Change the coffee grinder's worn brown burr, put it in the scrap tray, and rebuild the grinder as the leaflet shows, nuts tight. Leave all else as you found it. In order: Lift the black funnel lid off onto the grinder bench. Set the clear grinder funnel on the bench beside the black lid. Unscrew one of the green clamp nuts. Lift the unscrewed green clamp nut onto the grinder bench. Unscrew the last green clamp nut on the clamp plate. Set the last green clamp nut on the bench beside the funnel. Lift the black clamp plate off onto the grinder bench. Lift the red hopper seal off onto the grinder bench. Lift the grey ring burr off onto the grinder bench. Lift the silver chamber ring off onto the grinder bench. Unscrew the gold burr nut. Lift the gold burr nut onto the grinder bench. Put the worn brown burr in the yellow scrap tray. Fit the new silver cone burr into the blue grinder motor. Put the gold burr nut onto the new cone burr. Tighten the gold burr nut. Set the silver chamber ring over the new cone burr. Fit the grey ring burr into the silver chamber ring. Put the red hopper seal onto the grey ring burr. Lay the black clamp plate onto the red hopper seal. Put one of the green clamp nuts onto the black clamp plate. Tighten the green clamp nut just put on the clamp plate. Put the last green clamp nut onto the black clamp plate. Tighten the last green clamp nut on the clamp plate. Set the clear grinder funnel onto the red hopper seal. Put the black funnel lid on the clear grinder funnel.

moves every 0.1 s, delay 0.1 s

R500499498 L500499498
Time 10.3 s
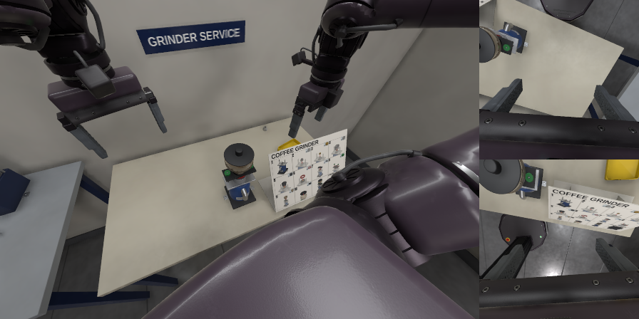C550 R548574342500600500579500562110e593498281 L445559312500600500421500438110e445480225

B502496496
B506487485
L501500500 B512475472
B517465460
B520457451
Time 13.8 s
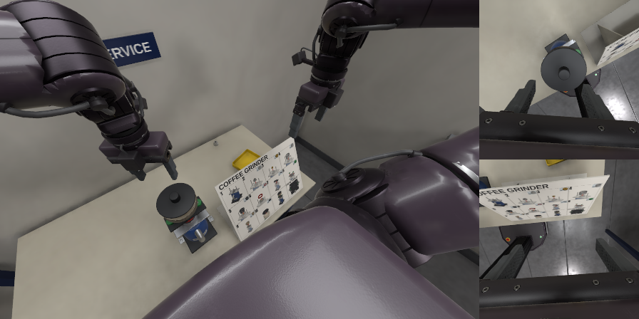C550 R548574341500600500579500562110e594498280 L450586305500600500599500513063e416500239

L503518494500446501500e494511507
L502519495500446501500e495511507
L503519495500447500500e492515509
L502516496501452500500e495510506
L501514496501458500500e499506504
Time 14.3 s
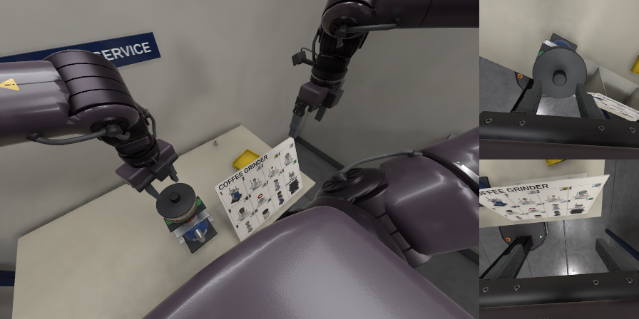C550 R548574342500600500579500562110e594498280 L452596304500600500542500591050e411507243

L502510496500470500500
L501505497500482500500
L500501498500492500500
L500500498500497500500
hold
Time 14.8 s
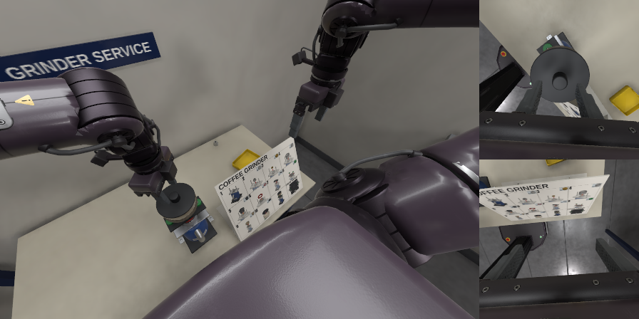C550 R548574342500600500579500562110e594498280 L452600303500600500503500600050e410509244

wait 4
L500499497
hold
hold
hold
L500506500
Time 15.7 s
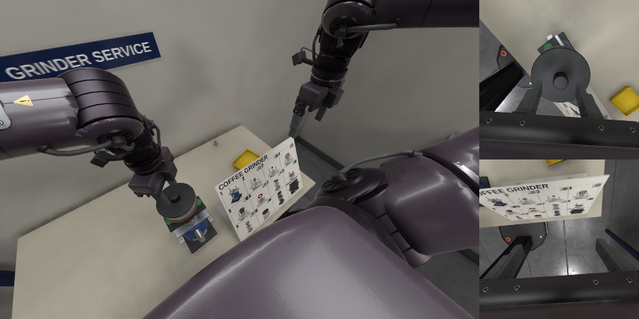C550 R548574342500600500579500562110e594498280 L452600303500600500503500600050e410509244

L501513501
L501515500
L500515499
L500515498
L500512497500501500460
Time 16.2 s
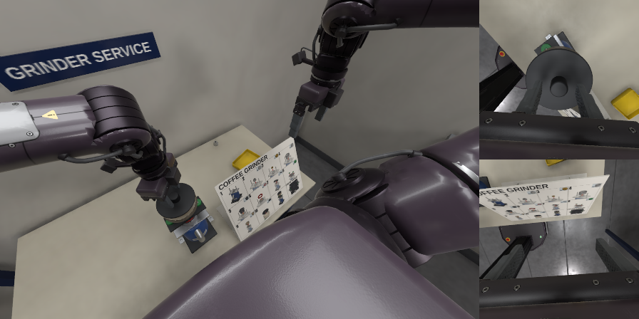C550 R548574342500600500579500562110e594498280 L452607303500600500503500600050e409513247

L500507497500500500460
L500502498500500500460
L500500499500500500460
L500499499501500500466
hold
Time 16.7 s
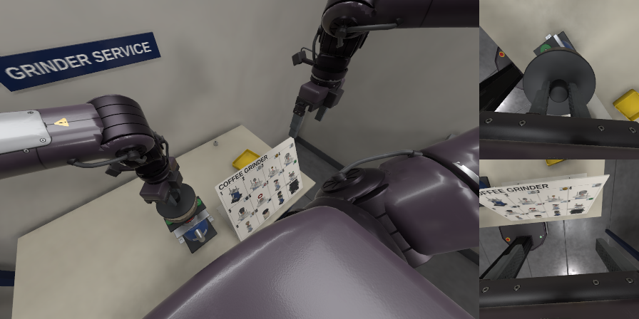C550 R548574341500600500579500562110e594498280 L453610303500600499503501600026e409515248

L500498498
L500493498500500500500
L500487499
L500484499
L500485498
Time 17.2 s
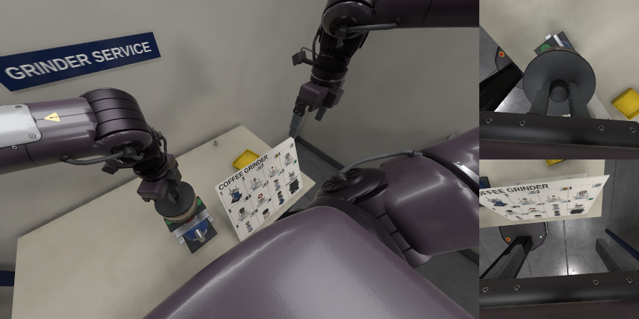C550 R548574341500600500579500562110e594498280 L453606303500600500503500600026e409513247

L500491498
hold
hold
hold
hold
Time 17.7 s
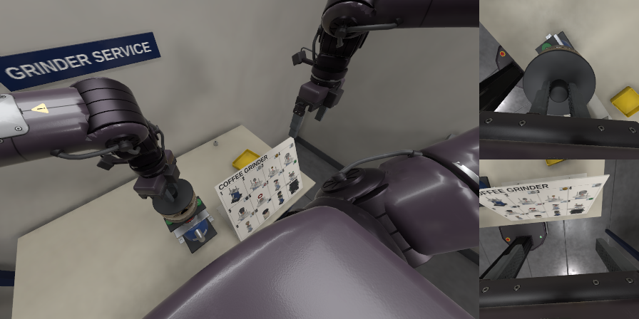C550 R548574342500600500579500562110e594498280 L453603303500600500504500600026e409512246

L485496498e497495494
L469493498
L453494498
L443499498
L440507498
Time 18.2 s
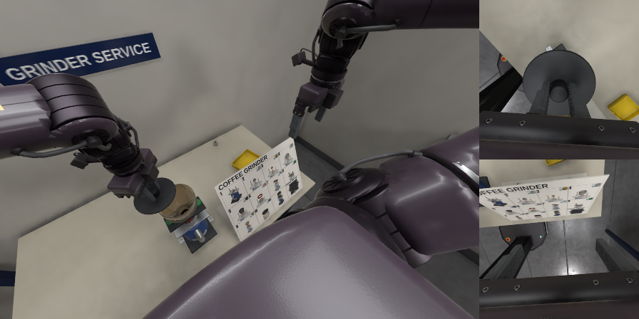C550 R548574341500600500579500562110e593498281 L437602303500600500504500600026e405510240

L443515498
L446524498e488511493
L449531499
L452539499
L454545499e485533504
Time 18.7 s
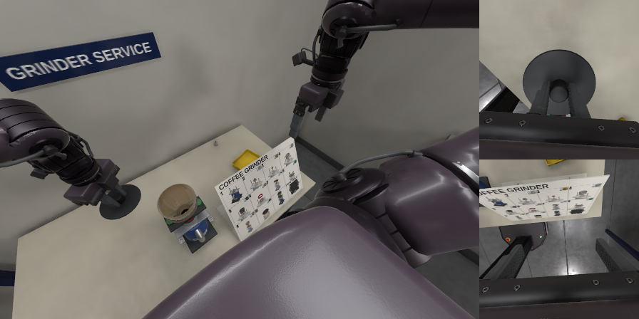C550 R548574342500600500579500562110e594498281 L407614303500600499504501600026e397516234

L460549499e484542505
L465552498e488542506
L470554500e493543509
L474555501e497545511
L478557500e500544511
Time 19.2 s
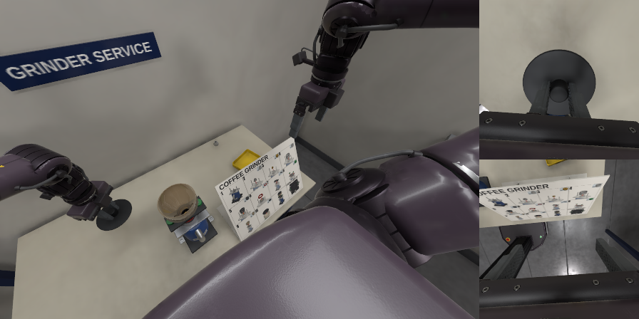C550 R549574342500600500579500562110e594498280 L387643303500600499504501600026e390536237

L481558499e504546512
L483557499
L485555500
L490545501e516540513
L496533500
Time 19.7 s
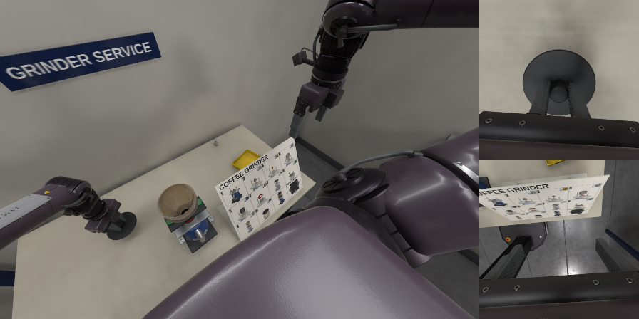C550 R549574341500600500579500562110e594498280 L377674303500600499504501600026e394560243

L500523499
L502515500
L501507500
hold
hold
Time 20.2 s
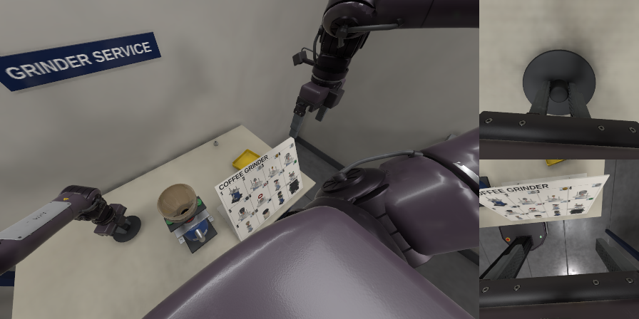C550 R549574341500600500579500562110e594498280 L376683304500600500504500600026e398570246

L501499498500500500524
hold
L500499499
hold
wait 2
L500497498
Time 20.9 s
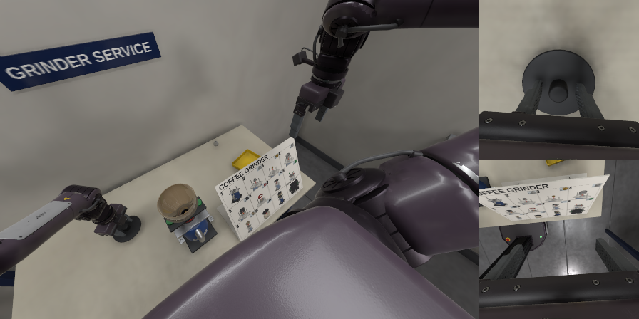C550 R548574341500600500579500562110e594498280 L376683304500600499504501600050e399570246

L500485498501503500500
L502470498501508500500
L506453497500518500500
L511443496500527500500
L517440495500531499500
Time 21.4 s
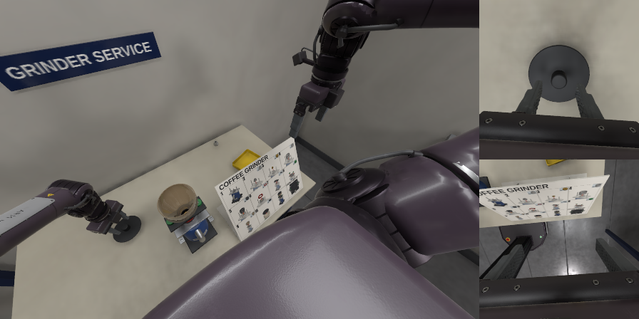C550 R549574341500600500579500562110e594498280 L378671303499600500518500598050e393560242

L522442494499532499478
L527444494499532500500e496464488
L532446495499532500500
L536450495499532499500
L538453495499532499500
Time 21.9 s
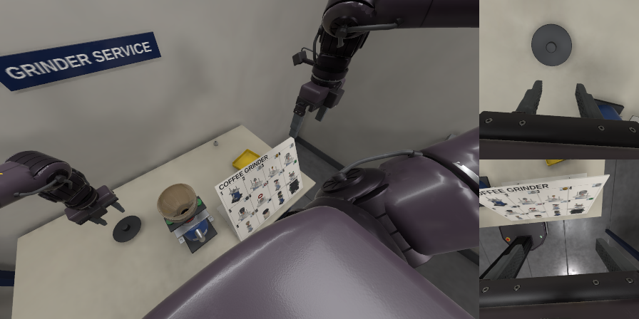C550 R548574342500600500579500562110e594498280 L390640301499600501570500571050e388538234

L540456494500532499500
L544458493500533499500
L546460492499532500500
L549463492499532500500
L552466491499532499500e516474505
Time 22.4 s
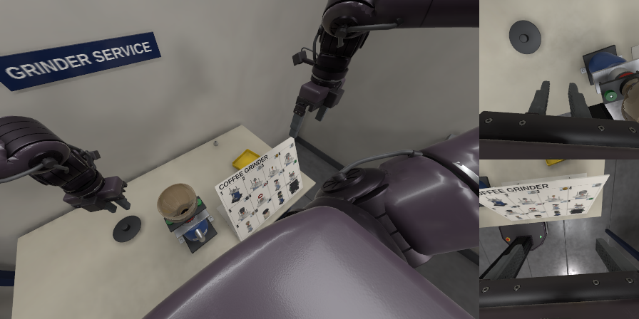C550 R548574342500600500579500562110e594498281 L412616299500600501598500518028e392522231

L554470491499532499500
L555474492500532500500
L556480492500532500500
L557490492500531499500
L555502493499530499500
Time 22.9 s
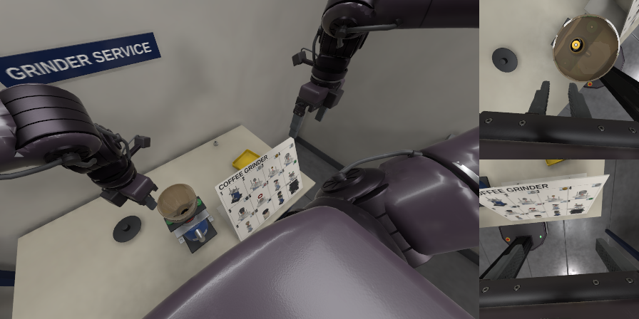C550 R548574342500600500579500562110e594498281 L442601295499600500591501458028e402510236

L541518494500528499500
L525531495500523499500
L511531496500514499500e507510515
L502524497
L500519498501501500500
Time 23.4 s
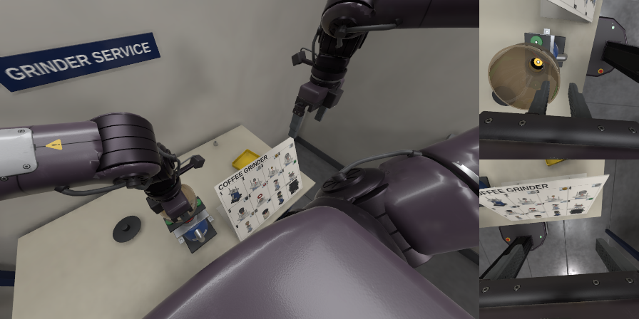C550 R548574342500600500579500562110e593498281 L461611292500600499563500422028e410512246

L501515499501501500472
L501508499500500500500
L500502499
hold
hold
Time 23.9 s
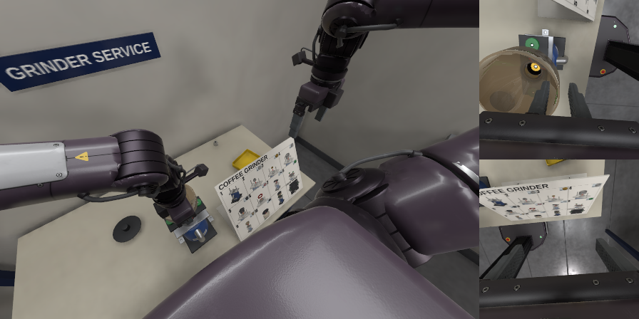C550 R548574342500600500579500562110e594498280 L461618293500600500562500421026e410515249

hold
hold
hold
L500498498
L500492498
L500484498
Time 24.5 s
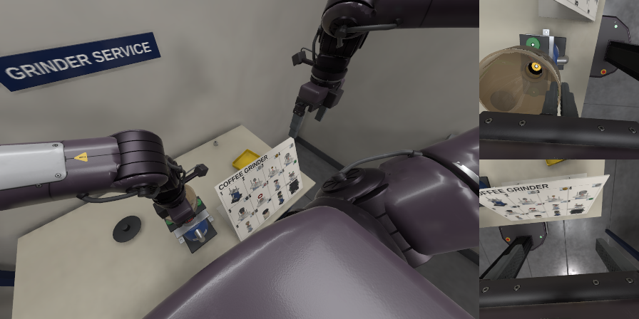C550 R548574341500600500579500562110e594498280 L461618293500600500562500421004e410515249

L500480498
L500481498
L500489498
hold
L500499499
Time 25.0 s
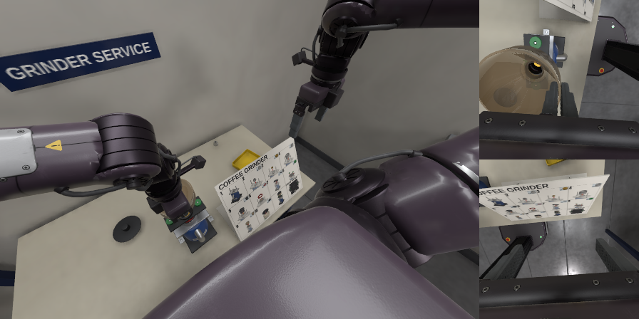C550 R548574341500600500579500562110e594498281 L461610292500600500562500421004e410511246

hold
L498498500
L487496504
L474494509
L461497515
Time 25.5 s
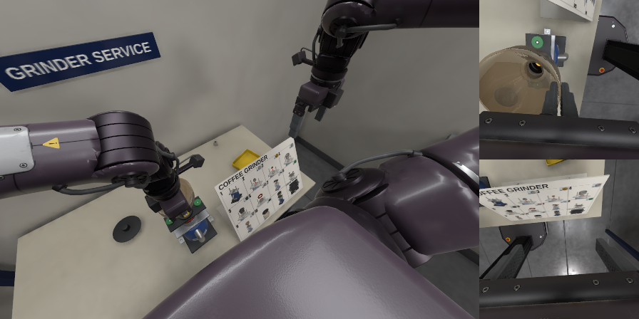C550 R548574342500600500579500562110e593498281 L459609294500600500562500421004e409511245

L453502520
L450509522
L451515521
L452522519
L453527518e497515508
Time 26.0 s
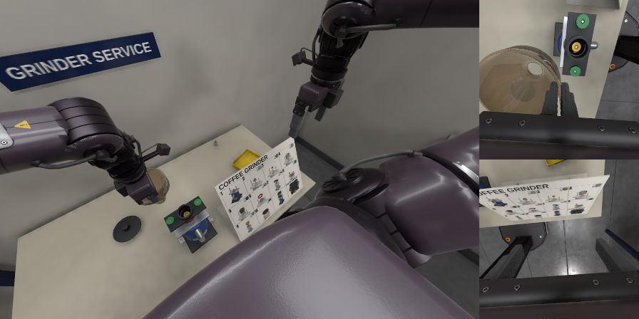C550 R548574342500600500579500562110e594498281 L435612305501600499562499421004e404514242

L455531517e498518511
L458534516e497524513
L461537516e495535515
L464540516e495543515
L468542514e498546515
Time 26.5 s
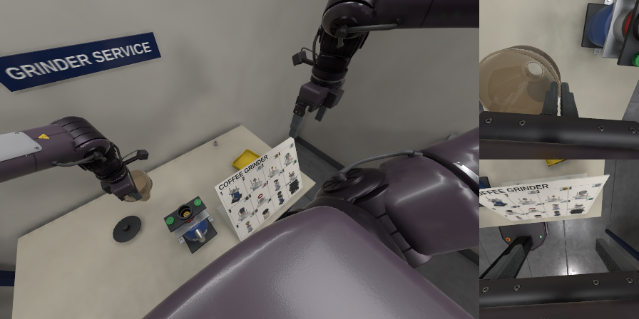C550 R548574341500600500579500562110e594498280 L410630315500600499562499421004e402526248

L470543513e503545515
L474545511e507548515
L480546508
L488539504
L495528502e511531508
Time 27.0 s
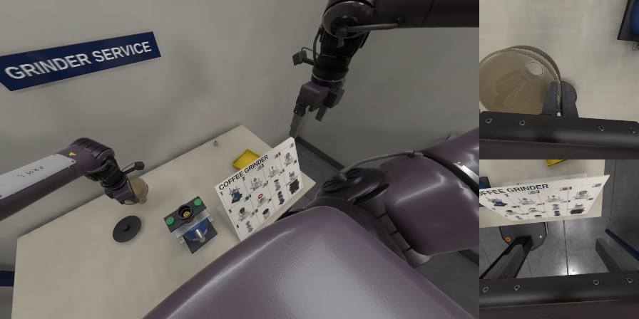C550 R548574341500600500579500562110e594498280 L395654322500600499562499421004e404550255

L500520500e509522505
L501515498e508515504
L501507499
hold
hold
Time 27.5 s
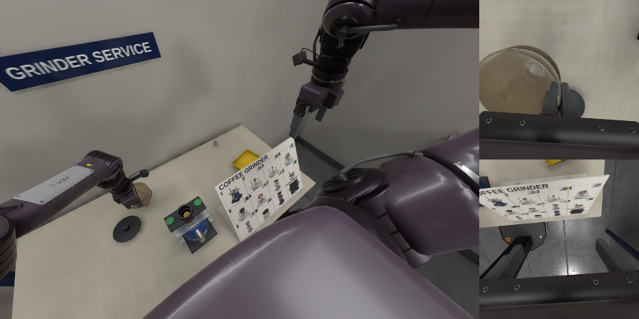C550 R548574341500600500579500562110e594498280 L393665323500600500562500421004e407560257

hold
hold
L500500497500500499524
hold
hold
hold
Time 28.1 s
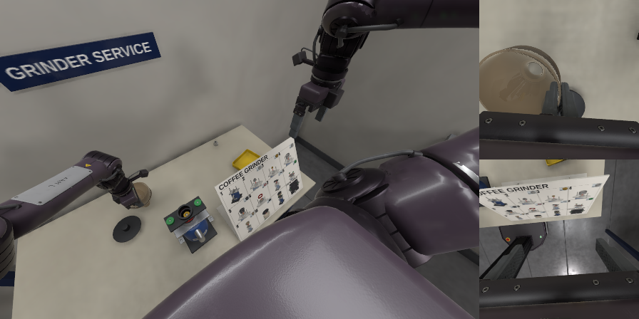C550 R548574341500600500579500562110e594498280 L393665323500600500562500421004e407560257

hold
hold
hold
hold
hold
hold
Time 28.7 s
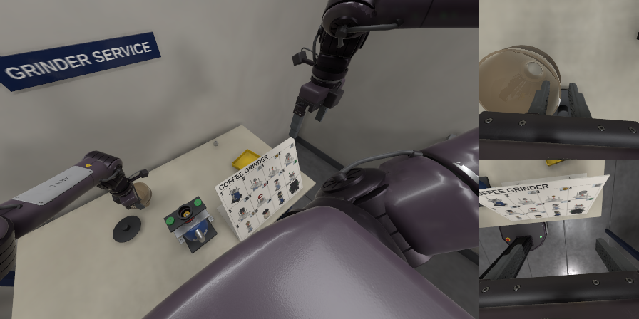C550 R548574341500600500579500562110e594498280 L393665322500600500562500421028e407560257

L501492498
L501480498500501500500
L506469495500504500505
L514462488500510500500
L524459483500514500500
